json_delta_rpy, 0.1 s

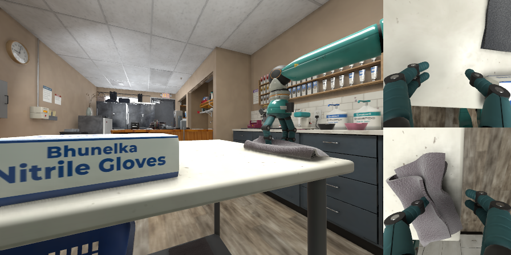R 497 -467 879, 0 5 -100, 0 -100 -5, 69, tips 0 -43 145, 12 43 147, -12 43 147. L 498 291 971, 29 0 -96, 1 -100 0, 70, tips 0 44 146, 12 -42 147, -12 -43 147. Head -20 0. Camera 173 -30 928, 94 -33 0, -33 -94 0

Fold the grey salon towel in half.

{"right": {"position": {"x": 0.0, "y": 0.3, "z": 0.6}, "grip": 0.53, "thumb": {"thumb_x": 0.0, "thumb_y": 2.3, "thumb_z": 0.1}, "index": {"index_x": 0.0, "index_y": -2.3, "index_z": 0.0}, "middle": {"middle_x": 0.0, "middle_y": -2.8, "middle_z": 0.3}}}
